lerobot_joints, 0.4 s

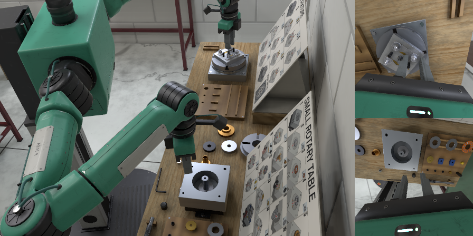R joints 108 90 -94 131 -81 100 -139, 377 -421 203, 0 0 -100, 3 -100 0, 30. L joints 97 51 -102 102 -87 83 -165, 588 279 110, -1 0 -100, 57 82 -1, 27. Torso joints 637. Base. Camera 410 -1024 906, -5 74 -67, 99 -4 -12
{"right_j1.pos": 107.8, "right_j2.pos": 89.6, "right_j3.pos": -93.8, "right_j4.pos": 131.0, "right_j5.pos": -80.7, "right_j6.pos": 100.4, "right_j7.pos": -139.4, "right_grip.pos": 27, "left_j1.pos": 96.8, "left_j2.pos": 51.0, "left_j3.pos": -101.7, "left_j4.pos": 101.6, "left_j5.pos": -86.7, "left_j6.pos": 82.9, "left_j7.pos": -165.1, "left_grip.pos": 24, "t1.pos": 637.1, "forward.pos": 0.0, "left.pos": 0.0, "turn_left.pos": 0.0}

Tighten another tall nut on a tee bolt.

{"right_j1.pos": 107.8, "right_j2.pos": 89.7, "right_j3.pos": -93.9, "right_j4.pos": 131.1, "right_j5.pos": -80.8, "right_j6.pos": 100.3, "right_j7.pos": -139.4, "right_grip.pos": 27, "left_j1.pos": 97.9, "left_j2.pos": 51.2, "left_j3.pos": -102.7, "left_j4.pos": 102.1, "left_j5.pos": -86.4, "left_j6.pos": 82.3, "left_j7.pos": -122.4, "left_grip.pos": 25, "t1.pos": 638.3, "forward.pos": 0.2, "left.pos": -0.1, "turn_left.pos": 0.0}
